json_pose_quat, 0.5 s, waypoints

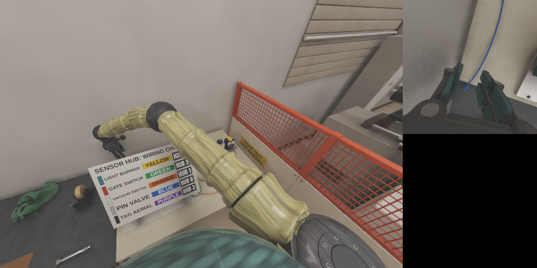R 924 212 968, 18 -6 -98, -98 1 -18, 40. Base. Camera 127 -36 1676, 69 -32 -65, -42 -91 0
{"arm": {"position": [0.924, 0.212, 0.968], "rotation": [0.045, -0.698, 0.710, -0.083], "gripper": 0.040}, "base": [0.000, 0.000, 0.000]}

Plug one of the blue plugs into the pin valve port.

{"arm": {"position": [0.911, 0.208, 0.934], "rotation": [0.052, -0.656, 0.750, -0.066], "gripper": 0.030}}
